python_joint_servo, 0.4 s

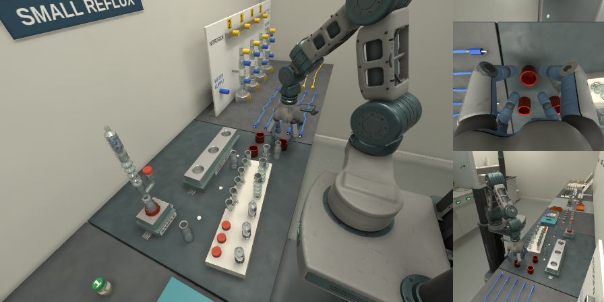R joints 92 -63 16 129 0 35 -75, 317 -315 71, 0 0 -100, 70 71 0, 64, tips 0 -41 158, 42 0 158, 0 41 157, -42 0 158. Torso joints 593. Base. Camera 193 390 604, 38 -65 -66, -89 -45 -7
arm.servo_j([1.610, -1.100, 0.285, 2.245, 0.005, 0.610, -1.308])
arm.gripper.move(0.064)
arm.move_thumb(0.000, -0.041, 0.158)
arm.move_index(0.042, 0.000, 0.158)
arm.move_middle(0.000, 0.041, 0.157)
arm.move_ring(-0.042, 0.000, 0.158)
torso.move(0.593)
base.move(0.000, 0.000, 0.000)

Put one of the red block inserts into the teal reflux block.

arm.servo_j([1.606, -1.096, 0.322, 2.249, 0.004, 0.569, -1.310])
arm.gripper.move(0.050)
arm.move_thumb(0.000, -0.030, 0.158)
arm.move_index(0.031, 0.000, 0.158)
arm.move_middle(0.000, 0.031, 0.157)
arm.move_ring(-0.031, 0.000, 0.158)
